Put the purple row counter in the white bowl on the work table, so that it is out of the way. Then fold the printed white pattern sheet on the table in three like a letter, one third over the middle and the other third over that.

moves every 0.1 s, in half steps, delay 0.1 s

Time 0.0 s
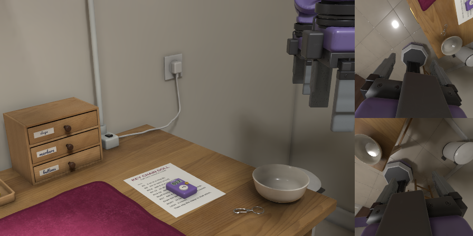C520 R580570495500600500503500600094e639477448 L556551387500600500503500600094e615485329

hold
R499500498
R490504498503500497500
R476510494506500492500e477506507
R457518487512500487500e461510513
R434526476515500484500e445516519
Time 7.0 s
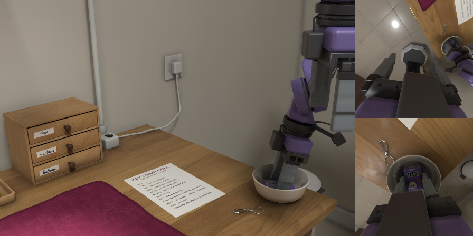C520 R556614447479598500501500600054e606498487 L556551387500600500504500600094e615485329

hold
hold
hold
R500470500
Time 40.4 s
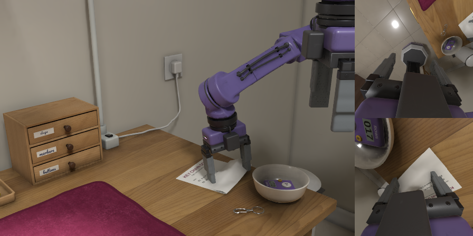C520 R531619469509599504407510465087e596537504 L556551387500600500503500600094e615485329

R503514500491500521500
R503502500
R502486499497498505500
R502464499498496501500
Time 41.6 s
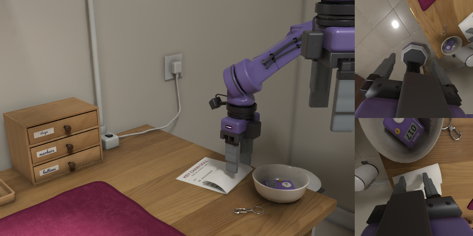C520 R537613465500600500439500421045e602535513 L556551387500600500503500600094e615485329

R504542499500488500481
R502538499e495520497
R502532499e495520497
R500520500e495516497
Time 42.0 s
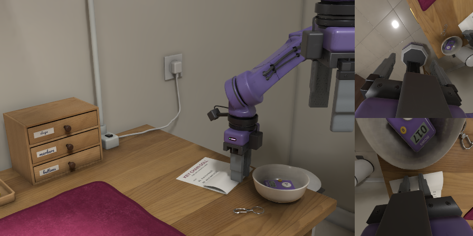C520 R537619465500600500443500418026e601538512 L556551387500600500503500600094e615485329

R500506500
R500490500
R500476500
R499468498
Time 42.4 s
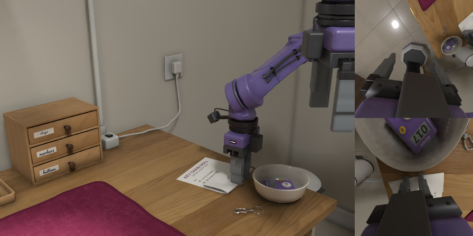C520 R537619465500600500443500418026e601539513 L556551387500600500503500600094e615485329

R500470497500500500521
R499486496
R497502497500500500537
R497518497
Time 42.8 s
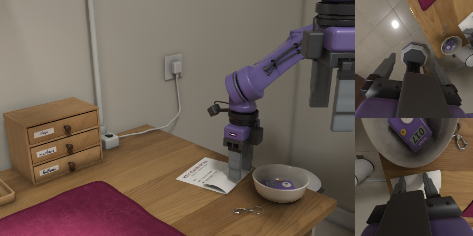C520 R537615465499600500443500418061e602536513 L556551387500600500503500600094e615485329

R499526498500500500510
R500528500
R498524501
R489516512500494500500
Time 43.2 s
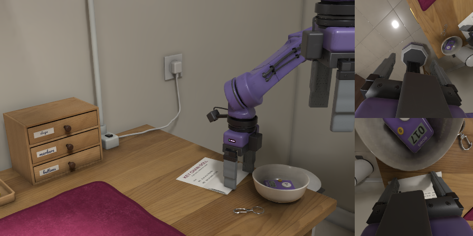C520 R537620464500600500443500418086e601538512 L556551387500600500503500600094e615485329

R479508524500486500500
R469506535500480500500
R468504536500478500500
R477498528500484500500e503512503
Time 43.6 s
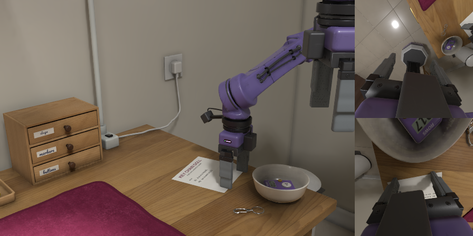C520 R533620469500600500451500413086e600539511 L556551387500600500503500600094e615485329

R488488516
R491472508500506500500
R487456506500524500500
R474460510500552500500
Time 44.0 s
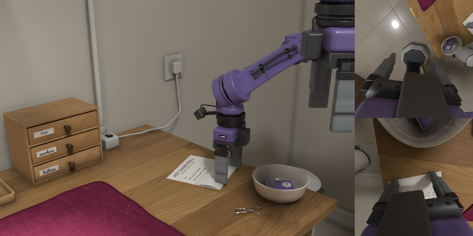C520 R530617471500600500450500413086e600539511 L556551387500600500504500600094e616485329

R461472516503578500503
R452486518503596500500e477488464
R448490519503604500503e473498460
R449496521503604500500
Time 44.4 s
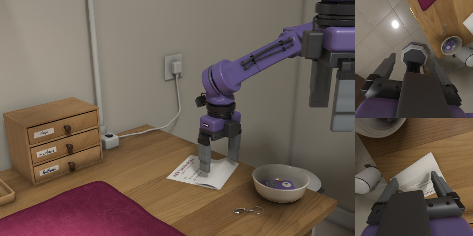C520 R523613474500600501414501449092e597536506 L555551387500600500503500600094e616485329

R449502521503604500500
R449506521503604500500
R450510519504602502500
R456510517504590502500
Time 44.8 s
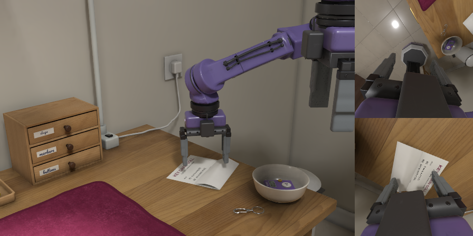C520 R514614477502600502400502507092e592538497 L556551387500600500503500600094e615485329

R465510512501574502500
R477506507501548502500
hold
hold
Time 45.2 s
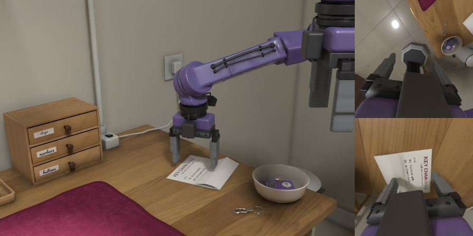C520 R510615479502600503408501539092e589540491 L556551387500600500503500600094e615485329

hold
hold
R497506500497500505500
R494512502492502509500
R494518502489504512500e515506535
